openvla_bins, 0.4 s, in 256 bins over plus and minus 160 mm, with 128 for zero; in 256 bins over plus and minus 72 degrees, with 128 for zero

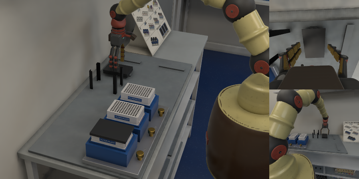R -84 -130 1753, -3 85 53, 32 -50 81, 105. Base. Camera 1752, 3 -85 -53

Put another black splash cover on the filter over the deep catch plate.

128 131 131 129 128 128 204 128 128 128
